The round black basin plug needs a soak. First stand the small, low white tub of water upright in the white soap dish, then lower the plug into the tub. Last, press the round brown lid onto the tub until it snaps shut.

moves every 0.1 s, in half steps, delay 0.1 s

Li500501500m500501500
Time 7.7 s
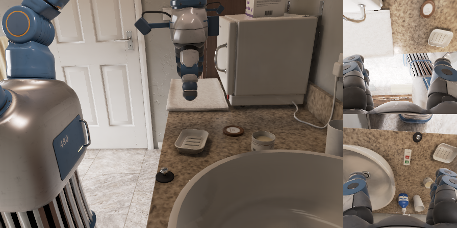C522 R505526367500600500507500600115t500428616i515570617m485570617e432449353 L520524484500600500493500400115t500572616i515429617m485429617e444450486

L500500497t500495500i500506500m500506500
L500502494t500488500i500512500m500512500
L503504486500502497500t500488500i500511500m500511500
L507506479499502496500t500496501i500501500m500501500
R497498500 L508510470499502493500t500490502i500507501m500507501
L511516462499502493500t500498499i500502499m500502499
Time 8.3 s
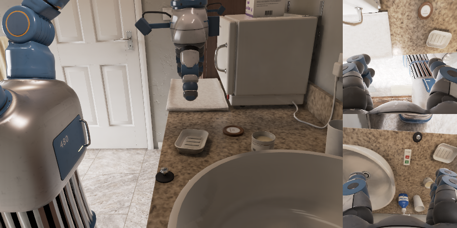C522 R505526367500600500507500600115t500428616i515570617m485570617e432449353 L521525481502600499492500400100t500562617i515439618m485439618e445450485

L512518455499504493500t500493501i500506501m500506501
L515522447499504490500t500486500i500511501m500511501
L518526441499504487500t500502499i500500499m500500499
L520528437497506486500t500496500i500505500m500505500
L522530434497506486500t500508498i500495499m500495499
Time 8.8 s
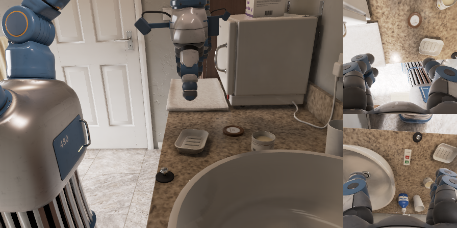C522 R505526367500600500507500600115t500428616i515570617m485570617e432449353 L525532466512599498488499401082t500552618i515447618m485447618e447451479

L524532430497506486500
L525536428497506486500
L525540426497506486500
L527542427496506484500
L530544430496506484500
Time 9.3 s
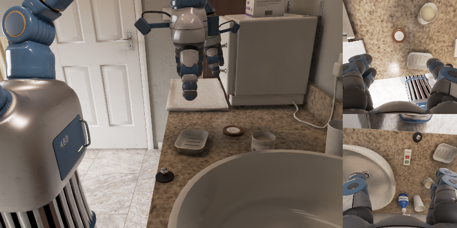C522 R505526367500600500507500600115t500428616i515570617m485570617e432449353 L532542446524597494482499402092t500558616i515444618m485444618e452456469

L530546433496506484500
L529546435499506484500
L531546440499506484500
L531548448497506486500
L529548458496506487500
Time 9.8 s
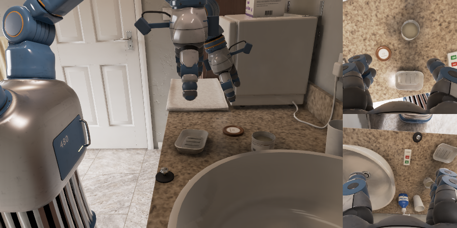C522 R505526367500600500507500600115t500428616i515570617m485570617e432449353 L540555428537592490476499403093t500559616i515443618m485443618e458467457

L528546465497506489500
L526544472497504489500
L524540479499504490500
L519534488500504492500
L514528492499502493500
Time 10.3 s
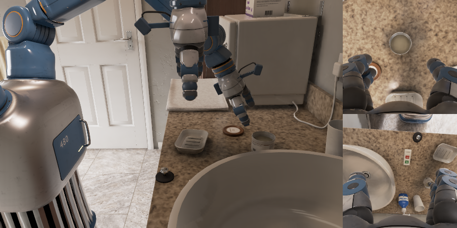C522 R505526367500600500507500600115t500428616i515570617m485570617e432449353 L547567420545588486471500404093t500559616i515443618m485443618e463478452

L511520495
L507514499500500497500
L503506500500502497500
hold
hold
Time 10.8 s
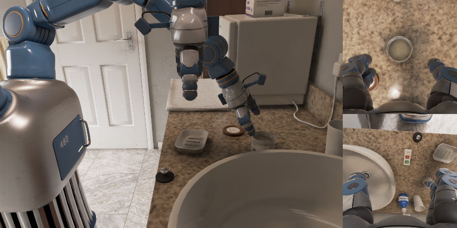C522 R505526367500600500507500600115t500428616i515570617m485570617e432449353 L550572419548587485470500405093t500559616i515443618m485443618e464481451

hold
hold
hold
L499498499
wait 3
L500500500
L503504500
L507512499
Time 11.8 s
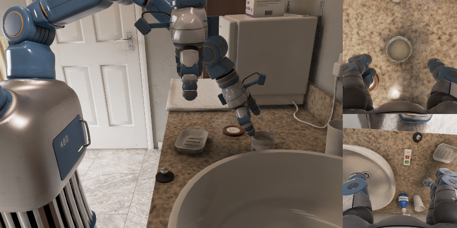C522 R505526367500600500507500600115t500428616i515570617m485570617e432449353 L550572419548587485470500405093t500559616i515443618m485443618e464482451

L509518497
L513520496
L516524496
L517528497
L517530497
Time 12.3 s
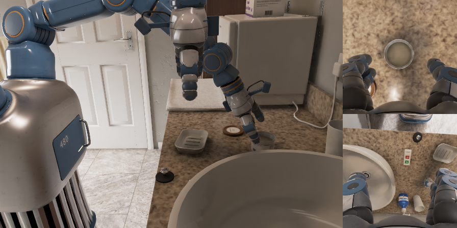C522 R505526367500600500507500600115t500428616i515570617m485570617e432449353 L554579418547587485470500405093t500559616i515443618m485443618e466491450

L516528496
L513526496
L513522496
L511518497
L507514499
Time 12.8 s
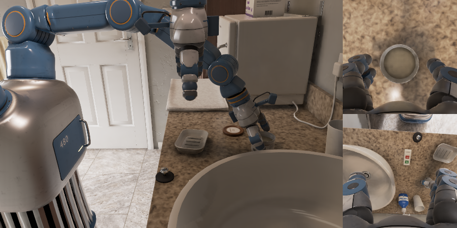C522 R505526367500600500507500600115t500428616i515570617m485570617e432449353 L558586417547587485470500405093t500559616i515443618m485443618e468502449

L504508499
hold
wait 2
Lt500495500i500504500m500504500
hold
Lt500495500
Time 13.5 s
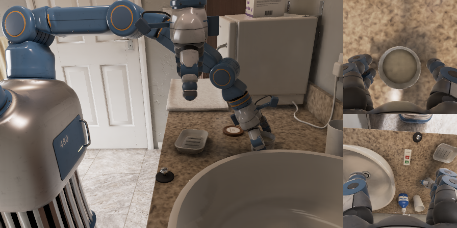C522 R505526367500600500507500600115t500428616i515570617m485570617e432449353 L558587416548587485470500405090t500557616i515445618m485445618e468504449

Lt500495500i500504500m500504500
Lt500495500i500504500m500504500
Lt500495500i500504500m500504500
Lt500495500i500504500m500504500
Lt500495500i500504500m500504500
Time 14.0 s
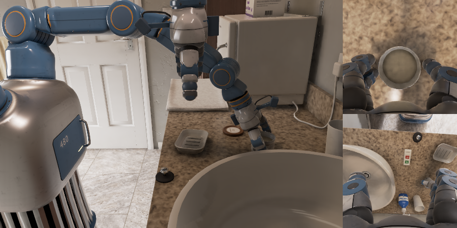C522 R505526367500600500507500600115t500428616i515570617m485570617e432449353 L558587416548587485470500405078t500550616i515450618m485450618e468504449

Lt500495500i500504500m500504500
Lt500495500i500504500m500504500
Lt500495500i500505500m500505500
Lt500495500i500505500m500505500
Lt500495500i500505500m500505500
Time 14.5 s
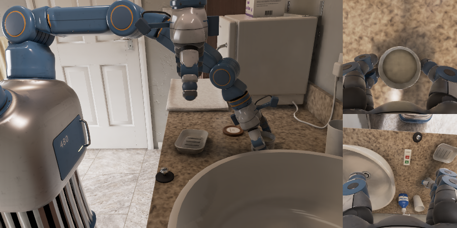C522 R505526367500600500507500600115t500428616i515570617m485570617e432449353 L558587416548587485470500405065t500543616i515455618m485455618e468504449

Lt500495500i500505500m500505500
Lt500501500i500505500m500505500
Lt500501500i500505500m500505500
Li500505500m500500499
Lt500496499i500501499m500501499
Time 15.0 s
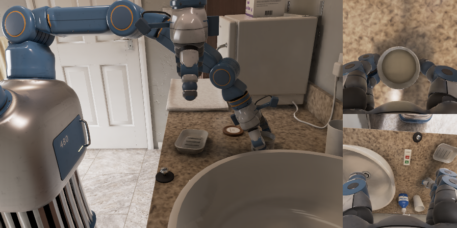C522 R505526367500600500507500600115t500428616i515570617m485570617e432449353 L559587416548587485470500405058t500541616i515461618m485460618e468504449

L499500499t500492499i500503499m500504499
Lt500488498i500506499m500507499
Li500507499m500508499
Lt500490498i500508499m500509499
hold
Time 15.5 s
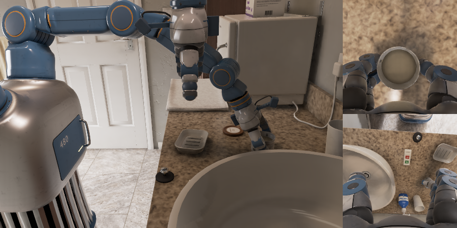C522 R505526367500600500507500600115t500428616i515570617m485570617e432449353 L558587416548587485470500405055t500538616i515461618m485461617e468505448

hold
hold
hold
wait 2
L500496500
L500494500
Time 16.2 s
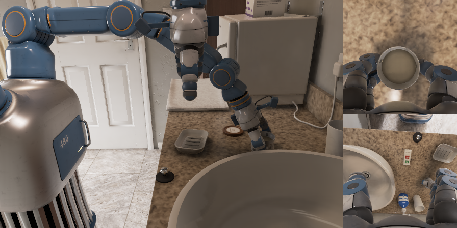C522 R505526367500600500507500600115t500428616i515570617m485570617e432449353 L558587416547587485470500405054t500538616i516461618m485461617e468504448

L500490500
L497488500
L496484501
L493482501
L490478501
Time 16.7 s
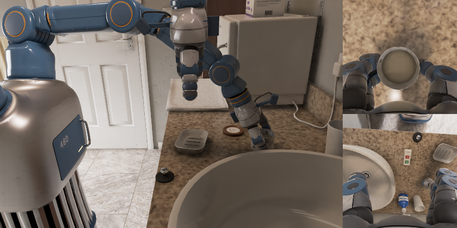C522 R505526367500600500507500600115t500428616i515570617m485570617e432449353 L558584416547587485470500405054t500538616i515461618m485461618e468501449

L489476503
L483476505
L477476505e493454513
L473478507
L472480508
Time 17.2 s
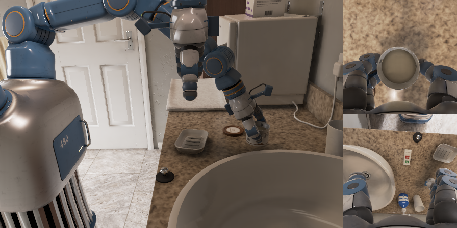C522 R505526367500600500507500600115t500428616i515570617m485570617e432449353 L553578418548587485470500405054t500538616i515461618m485461618e466489451

L469480508
L465482506
L462484509
L460486511
L457488511
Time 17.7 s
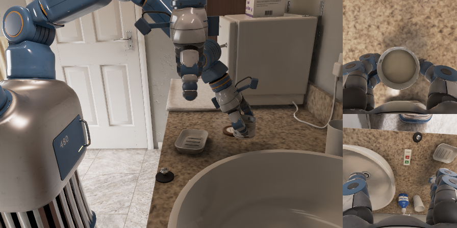C522 R505526367500600500507500600115t500428616i515570617m485570617e432449353 L543574420548587485470500405054t500538616i515461618m485461618e462477451

L456490509
L457492511
L457492511
L456494512i499508498m501509498
L456496512
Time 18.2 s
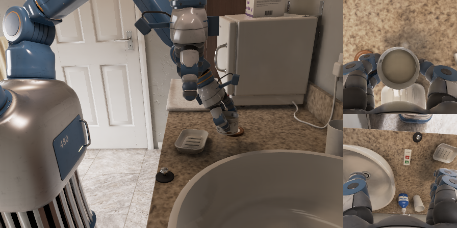C522 R505526367500600500507500600115t500428616i515570617m485570617e432449353 L531572424548587485470500405054t500538616i515461618m485461618e457467449

L456498509
L457500511
L460500511
L462502509
L464504509
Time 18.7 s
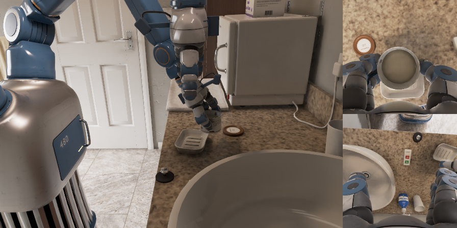C522 R505526367500600500507500600115t500428616i515570617m485570617e432449353 L520573427548587485470500405054t500538616i515462617m485461617e452461446

L466506508
L469508508
L470508507
L474510505
L479512504
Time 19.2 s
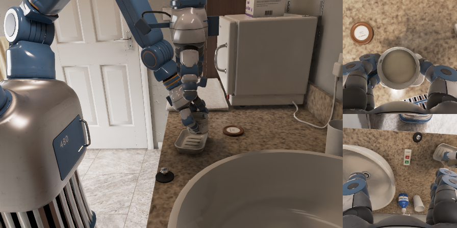C522 R505526367500600500507500600115t500428616i515570617m485570617e432449353 L512575429548587485470500405054t500538616i515462617m485461617e450460443

L484514504
L489512503
L491512503
L493510501
L496506501
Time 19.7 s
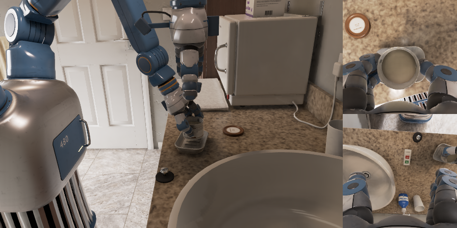C522 R505526367500600500507500600115t500428616i515570617m485570617e432449353 L509579429548587485470500405054t500538616i515462617m485461617e451462441

Le499504490
L500500500
hold
hold
hold
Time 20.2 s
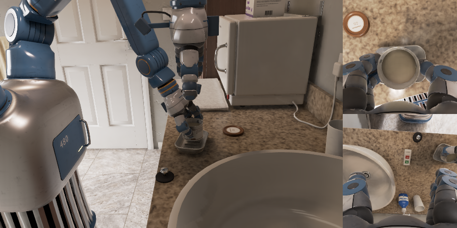C522 R505526367500600500507500600115t500428616i515570617m485570617e432449353 L509580429548587485470500405054t500538616i515462617m485461617e451462440

hold
L497500500
L497502500
L497506500
L500508500
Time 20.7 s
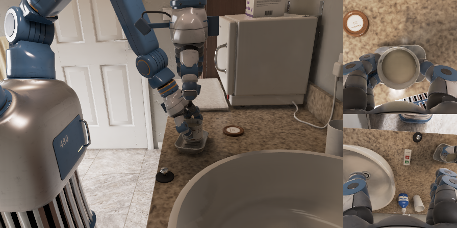C522 R505526367500600500507500600115t500428616i515570617m485570617e432449353 L509581429548587485470500405054t500538616i515462617m485461617e451463439

L499508501
L499508501
L499510501
L500510500
L500508500
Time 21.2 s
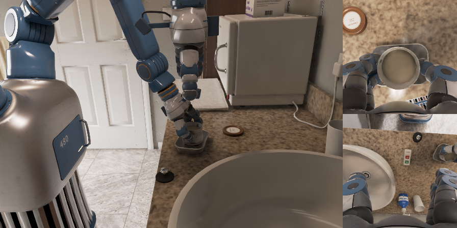C522 R505526367500600500507500600115t500428616i515570617m485570617e432449353 L509584429547587485470500405054t500538616i515462617m485461617e452466439

L499506501
L497506500
hold
L499504501
hold
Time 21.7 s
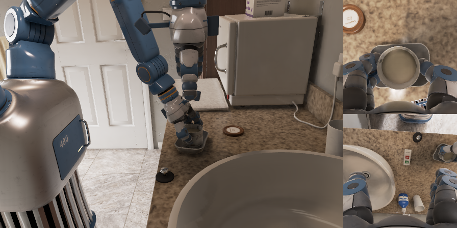C522 R505526367500600500507500600115t500428616i515570617m485570617e432449353 L509585429548587485470500405054t500538616i516462617m485461617e453467438

hold
Lt500493499i499506499m501507499
L499502501t500498500i500502500m500502500
L499500501t500501500i500499500m500499500
Lt500501500i500499500m500499500
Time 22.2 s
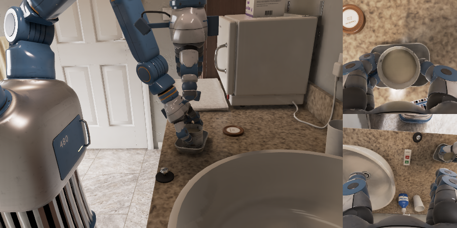C522 R505526367500600500507500600115t500428616i515570617m485570617e432449353 L509585429548587485470500405056t500539616i516461618m485460617e453466438

Lt500502500i500498500m500498500
L500500500t500502500i500498500m500498500
Lt500506500i499494500m500494500
Lt500509500i499492500m500492500
Lm500494500
Lt500505500i500496500
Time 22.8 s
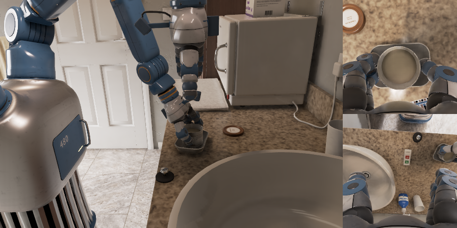C522 R505526367500600500507500600115t500428616i515570617m485570617e432449353 L509585430548587485470500405069t500546616i515455618m485454618e453467438

Rt500501500i500497500m500497500 Li500498500
Rt500508500i500492500m500492500 L499496501t500506500i500493500m500493500
Rt500512500i500488500m500488500 L499490501t500506500
Rt500511499i500489499m500489499 L497484500
Rt500510499i500490499m500490499 L497478500
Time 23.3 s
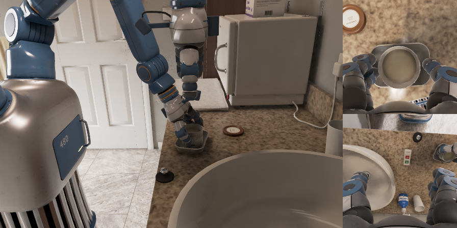C522 R505526367500600500507500600102t500437617i515561618m485561618e432449353 L509584430548587485470500405083t500553616i515448618m485448618e452465439

Rt500511499i500489499m500489499 L496472501
Rt500512500i500488500m500488500 L497464503
Rt500512500i500487500m500487500 L499458504
Rt500512500i500487500m500487500 L501452507
Rt500512500i500488500m500488500 L504448513500498503500
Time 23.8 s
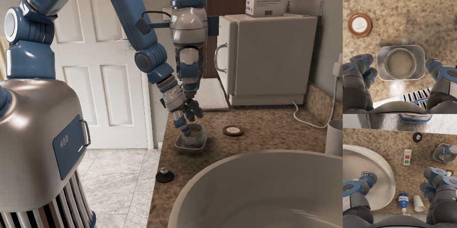C522 R505526367500600500507500600070t500452616i515545617m485545617e432449353 L509574430548587485470500405086t500555616i515446618m485446617e448457444

Rt500512500i500488500m500488500 L508448520501498504500
R497502500t500512500i500488500m500488500 L518452530503496509500
R497506500500498500500t500505500i500497500m500497500 L525458540503494514500
R493512501500494500500t500506499i500495499m500495499 L532468547503496517500
R490518504500492500500t500502500i500498500m500498500 L539478554503494517500
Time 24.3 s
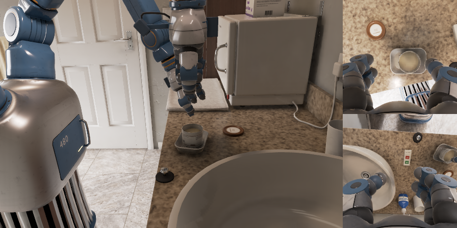C522 R504527367500600500506500600043t500466616i515532617m485532617e432449353 L513561438541591489474500404086t500555616i515446618m485446617e447451461

R487522504500490500500t500503499 L540486556503494517500
R484528507500488500500t500510497i500492498m500492498 L540490553504494516500
R481534512500486500500t500503500i500497500m500497500 L540496553504494516500e525534546
R481538515500484500500t500506498i500495498m500495498 L540498550503494514500e526538539
R481540521500484500500t500498502i500500501m500500501 L540500550503494514500
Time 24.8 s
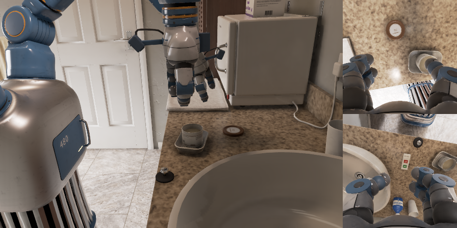C522 R500535369500600500494500600031t500473615i515527617m485527617e432449352 L525559453527596494479499402086t500555616i515446618m485446617e454458475

R480542525500482500500t500502500i500498500m500498500 L537502545503496514500
R480544525500480500500t500497501i500501501m500501501 L533504543501496513500
R480546528500480500500t500498501 L529504539503496511500
R481548532500478500500 L528504534504496510500
R481548532500478500500 L525504529503496509500
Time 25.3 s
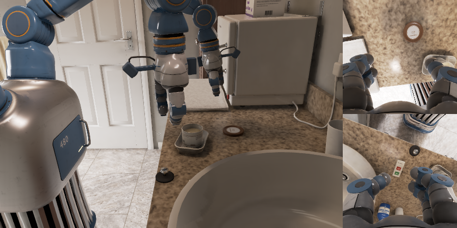C522 R495547377500600500476500597032t500472616i515526617m485526617e435452353 L535559465514599497483500401086t500555616i515446618m485446617e460470478

R482548531500478500500 L519504523501496507500
R485548531501480499500 L514502517501498504500
R487546529501480499500 L510500513500500503500
R487546524500480500500 L505500509500500503500
R490544521500482500500
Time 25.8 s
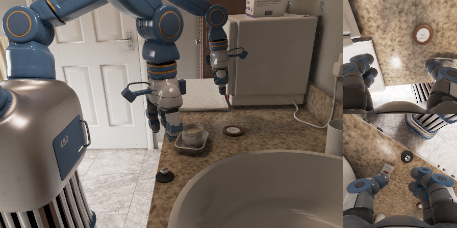C522 R491561385500600500457500590033t500471616i515527617m485527617e441457356 L540560470509600498485500401086t500555616i515446618m485446617e464476479

R493542518500484500500
R493538513500486500500
R494534508500488500500
R496528504500490500500
R499522501500492500500
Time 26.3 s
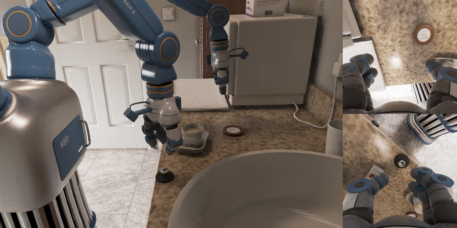C522 R490572389500600500445500583033t500471616i515527617m485527617e446462358 L540560470508600498485500401086t500555616i515446618m485446617e464476479

R499514501500494500500
R499508501
hold
hold
R500500500
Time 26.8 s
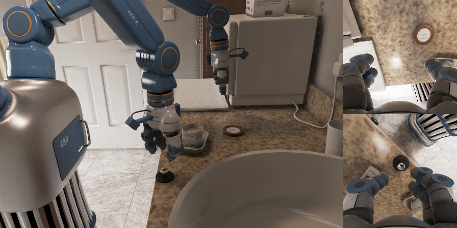C522 R490575389500600500442500581033t500471616i515527617m485527617e447464358 L540560470508600498485500401086t500555616i515446618m485446617e464476479

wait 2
R499502501
R499504501
R500510500
R499516499
R499520499
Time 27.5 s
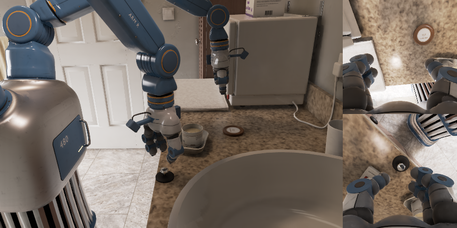C522 R490577389500600500442500581033t500471616i515527617m485527617e448465359 L540560470509600498485500401086t500555616i515446618m485446617e464476479

R500522500
R500524500
R499526501
R499524501
R499524499
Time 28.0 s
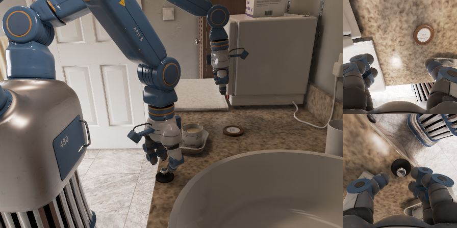C522 R490584389500600500442500581033t500471616i515527617m485527617e451469360 L540560470509600498485500401086t500555616i515446618m485446617e464476479

R499520499
R499516499
R500512500
R500506500
hold
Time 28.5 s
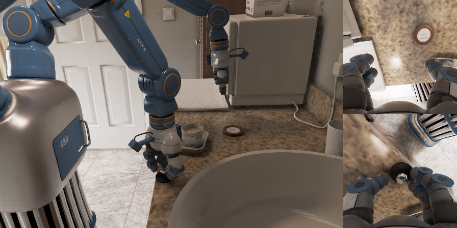C522 R490588389500600500442500581033t500471616i515527617m485527617e453472361 L540560470508600498485500401086t500555616i515446618m485446617e464476479

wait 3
Rt500505500i500496500m500496500
hold
Rt500506500i500496500m500496500
Rt500506500i500495500m500495500
Rt500506500
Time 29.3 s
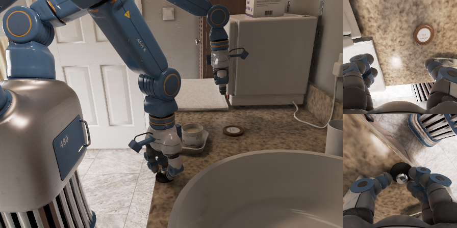C522 R490588389500600500442500581024t500477616i515523617m485523617e453472361 L540560470508600498485500401086t500555616i515446618m485446617e464476479

Rt500506500i500495500m500495500
Rt500506500i500495500m500495500
Rt500506500i500495500m500495500
Rt500506500i500495500m500495500
Rt500500499m500495500
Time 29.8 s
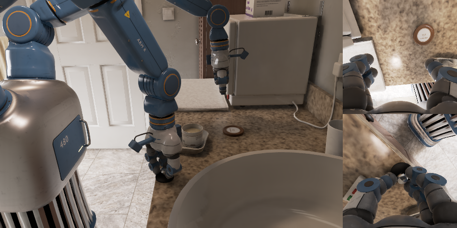C522 R490588389500600500442500581010t500484617i515517618m485517618e453472361 L540560470508600498485500401086t500555616i515446618m485446617e464476479

Rt500502499i500499499m500496501
Rt500505497i500497498m500498498
Rt500508496i499496497m500497497
Rt500506498i499497499m501499498
Rt500504498i499497499m501498498
hold
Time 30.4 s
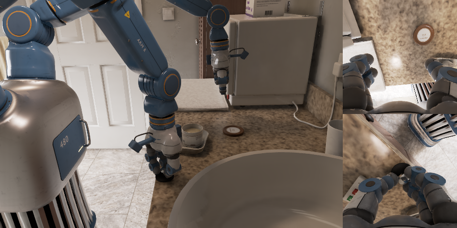C522 R490588389500600500442500581008t500486616i516517618m484517618e453472361 L540560470508600498485500401086t500555616i515446618m485446617e464476479

hold
hold
hold
R500494500
R500490500i498497498m502496498
R500486500
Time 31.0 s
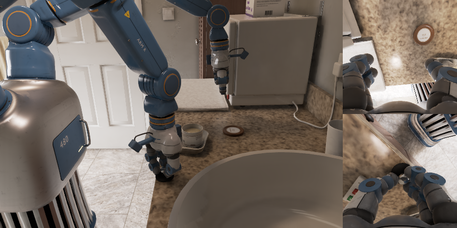C522 R490588389500600500442500581008t500486616i516517618m484517617e453472360 L540560470508600498485500401086t500555616i515446618m485446617e464476479

R501480501m503496498
R503476506
R504474507i497497499
R507472510
R508470514
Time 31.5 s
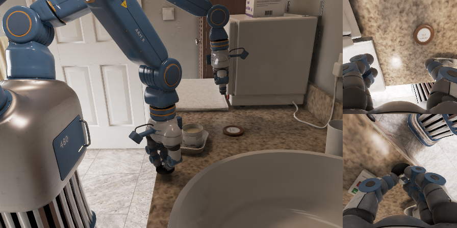C522 R491582390500600500442500581008t500486616i516517617m484517617e451468360 L540560470508600498485500401086t500555616i515446618m485446617e464476479

R511470520
R512468524
R514468529
R516472531
R518476533
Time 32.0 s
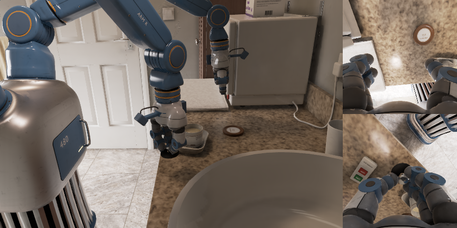C522 R494574396500600500442500581008t500486616i516517617m484517617e450466362 L540560470508600498485500401086t500555616i515446618m485446617e464476479

R518478539
R519480543
R519484543
R520486541
R520488544
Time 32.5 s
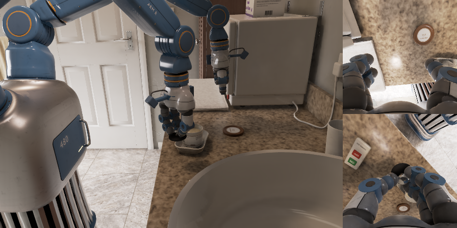C522 R500568407500600500442500581008t500486616i516517617m484517617e453467370 L540560470509600498485500401086t500555616i515446618m485446617e464476479

R519492543
R519496540
R518500539
R516502537
R515504536
